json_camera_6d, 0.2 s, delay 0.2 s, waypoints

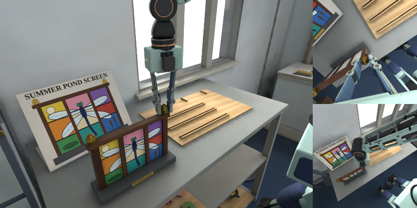R 24 7 617, 3 89 45, 95 -17 26, 25. Base. Camera 504, -3 -89 -46
{"arm": {"position": [0.024, 0.007, 0.617], "rotation": [-0.305, -0.425, 0.852, 0.952, -0.166, 0.258], "gripper": 0.025}, "base": [0.000, 0.000, 0.000]}

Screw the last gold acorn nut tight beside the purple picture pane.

{"arm": {"position": [0.025, 0.007, 0.618], "rotation": [0.615, -0.381, 0.691, 0.788, 0.255, -0.561], "gripper": 0.000}, "base": [0.000, 0.000, 0.000]}
